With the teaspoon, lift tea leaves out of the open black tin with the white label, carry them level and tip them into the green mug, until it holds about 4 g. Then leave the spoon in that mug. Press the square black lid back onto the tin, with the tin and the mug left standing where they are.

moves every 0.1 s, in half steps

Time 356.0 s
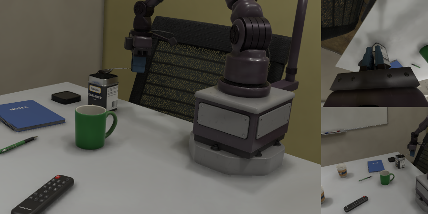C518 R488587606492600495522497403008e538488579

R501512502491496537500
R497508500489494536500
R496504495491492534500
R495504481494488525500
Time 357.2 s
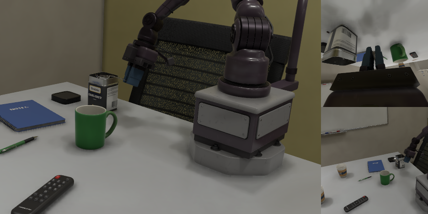C518 R484591580473593474563497422008e549492585

R485504431498472501500
R484504429498472501500
R484504429500472500500
R483504428500472500500
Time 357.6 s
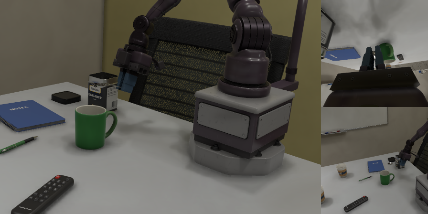C518 R480592565479593469578497437008e543492584

R482506431500474500500
R485512444503480498500
R490516460508484494500
R495512481517490489500
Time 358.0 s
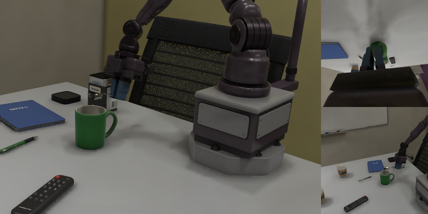C518 R477595554487594470586496449008e533492580

R500502497526498485500
R502490503529500483500
R501478502531500481500
R498472501534500482500
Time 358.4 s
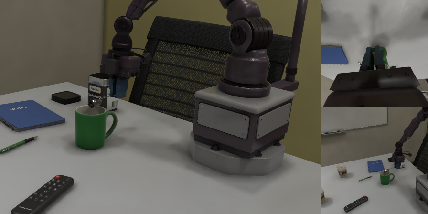C518 R478592554499600492586496449008e524484567

R499472498535500481500
R496472495534500479500
R495470494533500480500
R496470491533500480500
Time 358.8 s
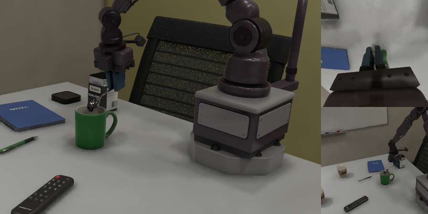C518 R477585553514597518585497448008e518480553

R495472486533500480500
R492474486533500480500
R491476484533500480500
R489478483534500482500
